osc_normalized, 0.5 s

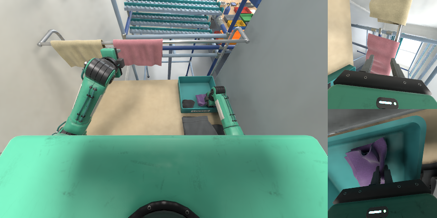R 587 -358 38, 13 1 -99, -99 -2 -13, 11. L 593 218 474, 91 2 -41, 41 0 91, 50. Base. Head 0 62. Camera 119 0 831, 47 0 -88, 0 -100 0

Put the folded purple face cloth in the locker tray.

[-0.045, 0.003, 0.001, -0.008, 0.071, 0.001, 0.86, 0.000, 0.000, 0.000, 0.000, 0.000, 0.000, 0.09, 0.000, 0.000, 0.000, 0.000, 0.000]
